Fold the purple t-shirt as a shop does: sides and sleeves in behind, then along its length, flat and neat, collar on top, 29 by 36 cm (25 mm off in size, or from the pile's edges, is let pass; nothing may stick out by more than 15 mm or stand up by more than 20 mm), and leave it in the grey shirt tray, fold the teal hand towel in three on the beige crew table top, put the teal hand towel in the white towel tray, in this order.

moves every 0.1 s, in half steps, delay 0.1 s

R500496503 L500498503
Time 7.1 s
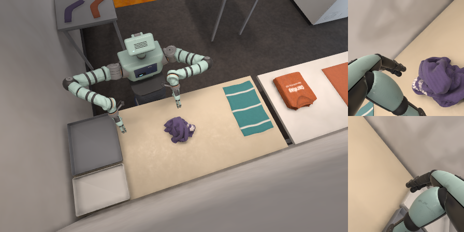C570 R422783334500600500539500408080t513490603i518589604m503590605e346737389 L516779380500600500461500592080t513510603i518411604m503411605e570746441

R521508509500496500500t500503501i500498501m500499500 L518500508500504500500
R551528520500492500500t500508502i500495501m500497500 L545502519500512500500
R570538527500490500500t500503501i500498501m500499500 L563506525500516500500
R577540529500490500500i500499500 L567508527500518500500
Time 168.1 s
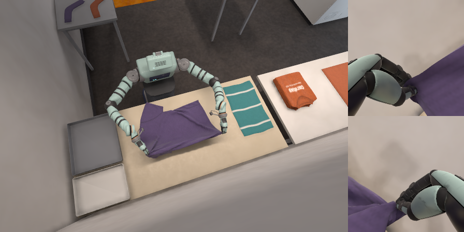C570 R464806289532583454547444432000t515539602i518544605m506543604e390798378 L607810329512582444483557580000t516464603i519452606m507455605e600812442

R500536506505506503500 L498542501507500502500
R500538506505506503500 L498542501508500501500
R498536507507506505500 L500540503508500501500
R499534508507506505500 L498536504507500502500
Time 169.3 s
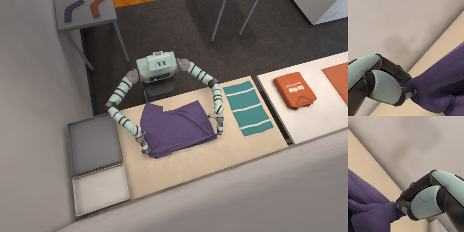C570 R462832298516594469542465416000t515539602i518544605m506543604e388802379 L605836335507595470480531593000t516464603i519452606m507455605e600816443

R490530538512506505500 L489524533517500504500
R488532539511506507500 L489524536517500504500
R487530543511506507500 L487524540517500504500
R487528546512506505500 L487522543515500503500
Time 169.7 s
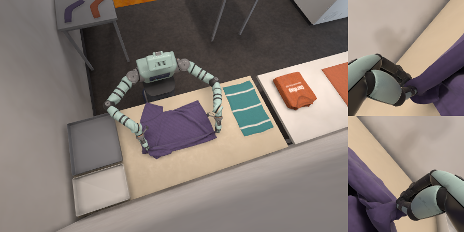C570 R459838305511596476540473412000t515539602i518544605m506543604e384802381 L603842342504598480480520596000t516464603i519452606m507455605e602816447

R486528549512506505500 L487518546515500503500
R487526546512504505500 L488516544515500503500
R491514529508502503500 L491508526510500502500
hold
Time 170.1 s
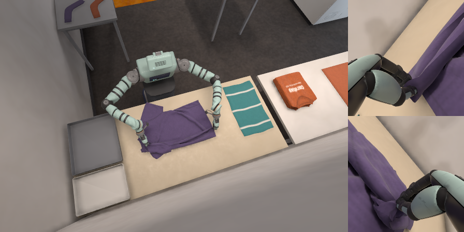C570 R456845315507598484537482409000t515539602i518544605m506543604e381801384 L600846352502600491479509597000t516464603i519452606m507455605e604815452

L498498501501500502500
hold
hold
R500496503
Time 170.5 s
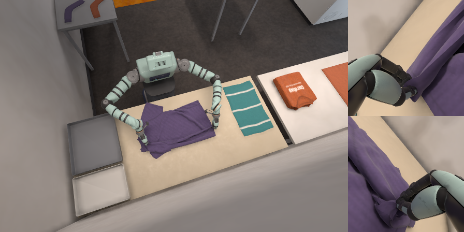C570 R456845315507599484537483409000t515539602i518544605m506543604e381801383 L600847352502600492479509597000t516464603i519452606m507455605e604815451

hold
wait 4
R500508503
R500520503
R498518501
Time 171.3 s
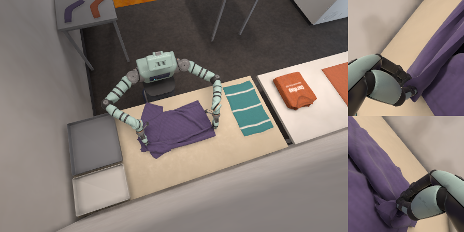C570 R457848315507599484537483409000t515539602i518544605m506543604e381802383 L600847352502600492479509597000t516464603i519452606m507455605e604815451

R498512501t502526484
Rt501519490i498485492m499495497
Rt499503499i499497498m498501500
R498498501t498490502i500505500m498506501
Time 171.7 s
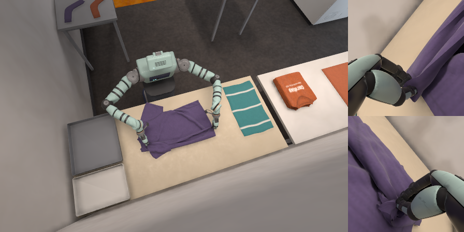C570 R456849315507599484537483409000t515539602i519545605m505544604e381803383 L600847352502600492479509597000t516464603i519452606m507455605e604815451

Rt498488502i499506500m499507501
Rt498487502m499507501
Rt499493502m500503501
Rt499498500
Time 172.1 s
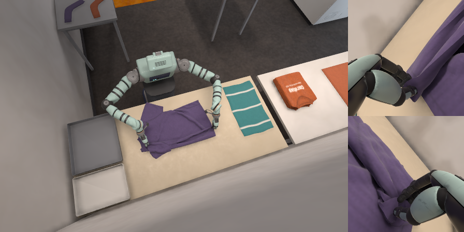C570 R456850315507599484537483409012t513527605i518550605m503552606e381803383 L600847352502600492479509597000t516464603i519452606m507455605e604815451

Rt500497500i500504501m500503500
Rt500497500i500505501m500504500
hold
hold
hold
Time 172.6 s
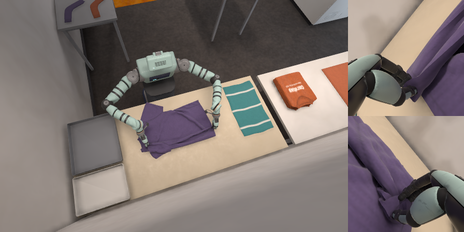C570 R456850315507599484537483409019t512524605i518555606m503556606e381803383 L600847352502600492479509597000t516464603i519452606m507455605e604815451

hold
Rt500498500i500501500m500501500
Rt500495500i500505500m500505500
hold
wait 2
